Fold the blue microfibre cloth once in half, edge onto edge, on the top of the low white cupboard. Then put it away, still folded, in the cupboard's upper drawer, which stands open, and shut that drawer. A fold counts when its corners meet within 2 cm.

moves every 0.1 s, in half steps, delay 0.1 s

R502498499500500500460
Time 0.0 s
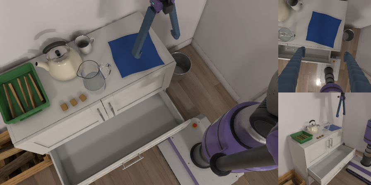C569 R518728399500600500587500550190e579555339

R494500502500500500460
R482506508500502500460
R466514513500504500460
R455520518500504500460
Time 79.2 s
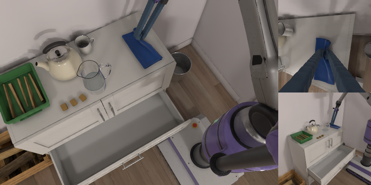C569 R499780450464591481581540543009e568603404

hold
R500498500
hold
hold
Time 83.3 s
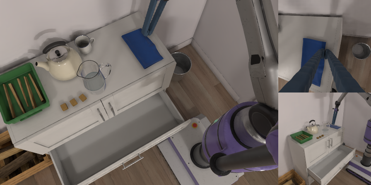C569 R510787461476596485582528549000e568608408

hold
hold
R501498497
R499498496
R494498495
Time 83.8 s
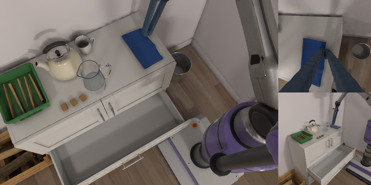C569 R510787461475596486582528549000e568608408

R492498494
R489498493
R489498491
R489496491
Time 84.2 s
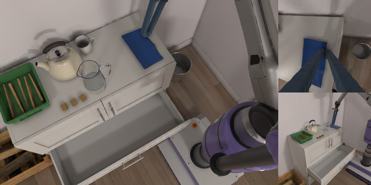C569 R508787460475596486582528549000e567608407

R489496491
R489496493
R489496493
R489496493
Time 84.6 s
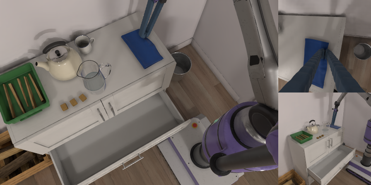C569 R505787459476596486582528549000e565608406

R491496492
R494496495
R497494497
hold
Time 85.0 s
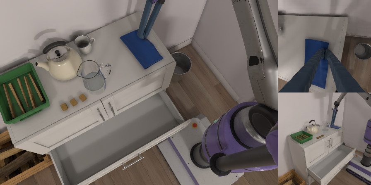C569 R504787458476596486582528549000e564608405

hold
hold
R509494501500496500500
R518490503500494500500
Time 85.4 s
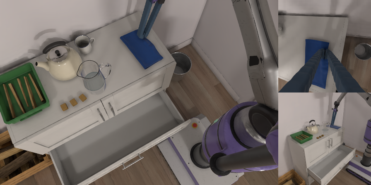C569 R504787458476596485582528550000e564608405

R521486506500494500500
R519486507500494500500
hold
R504496501
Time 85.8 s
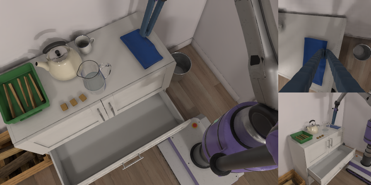C569 R507785459476596484580529553000e567607406

hold
R501496497
R501496496500500500540
R503498491503500497540
